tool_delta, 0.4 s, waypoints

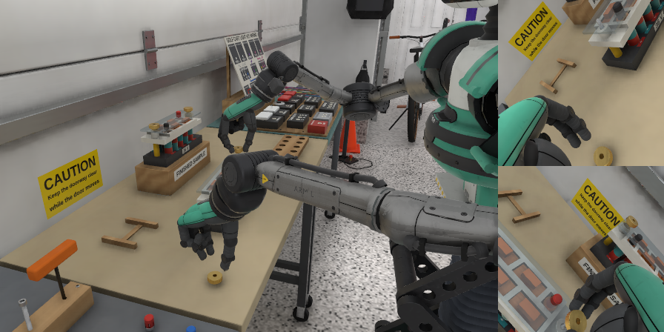R -26 321 895, 0 100 0, -100 0 0, 18, tips 15 30 125, 24 63 125, 6 63 126, -10 41 57, -22 41 52. L -57 389 535, 0 100 0, 70 0 -71, 33, tips 15 -23 124, 24 -70 126, 6 -70 126, -10 -40 66, -22 -39 60. Base. Camera 1298, 0 38 92, 100 0 0

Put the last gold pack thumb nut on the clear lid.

R501499502499498500485t501513497i499494498m500493498r500501499l500501499 L501498509500500500499t500500500i500500500m500500500r500500500l501500500 B500500500
